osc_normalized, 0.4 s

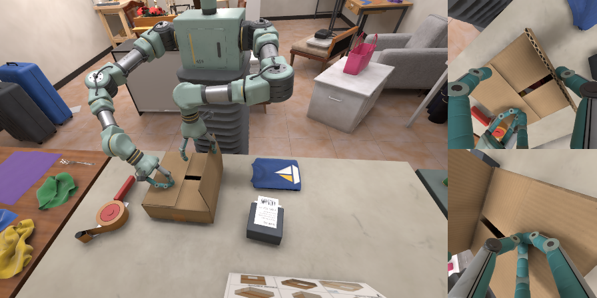R 577 -58 923, 1 64 -77, -1 -77 -64, 0, tips 0 -5 146, 5 4 147, -5 4 146. L 455 31 1005, 0 0 -100, 0 100 0, 113, tips 0 66 146, 55 -31 147, -55 -32 147. Base. Camera 965 300 1561, -67 -21 -71, -23 97 -7

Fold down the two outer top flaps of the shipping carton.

[0.000, 0.000, 0.000, 0.000, 0.000, 0.000, 0.44, 0.000, 0.000, 0.000, 0.000, 0.000, 0.000, 0.000, 0.000, 0.000, 0.002, -0.091, -0.076, 0.000, 0.000, 0.000, -0.52, 0.000, -0.013, 0.003, 0.000, 0.000, 0.000, 0.000, 0.000, 0.000, 0.000, 0.000, 0.000]
